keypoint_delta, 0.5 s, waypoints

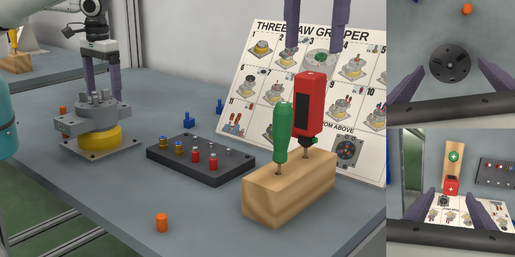R 193 135 712, 0 100 0, -70 0 71, 70. L -271 371 1214, 0 100 0, -70 0 71, 122. Base. Camera 414, -1 37 93, 100 3 0

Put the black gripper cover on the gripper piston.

R500500500500500500500500500 L500507499500501501500500501 B500500500
